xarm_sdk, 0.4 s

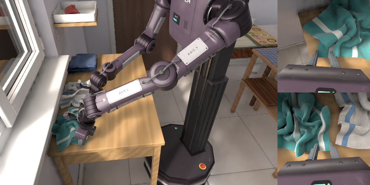R 573 -100 781, 30 -8 -95, -26 -97 0, 34. L 650 83 781, 25 -18 -95, -57 -82 0, 34. Base. Camera 633 753 1577, -29 -72 -64, -93 37 0
right.set_servo_cartesian([572.9, -99.7, 781.2, -179.8, -18.0, -15.0])
right.set_gripper_position(265)
left.set_servo_cartesian([650.5, 82.8, 781.0, 179.9, -18.0, -34.7])
left.set_gripper_position(266)
base.move(0.0, 0.0, 0.0)

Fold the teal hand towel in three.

right.set_servo_cartesian([572.9, -97.0, 778.3, -179.8, -18.0, -15.0])
left.set_servo_cartesian([648.2, 81.2, 779.2, 179.9, -18.1, -34.8])
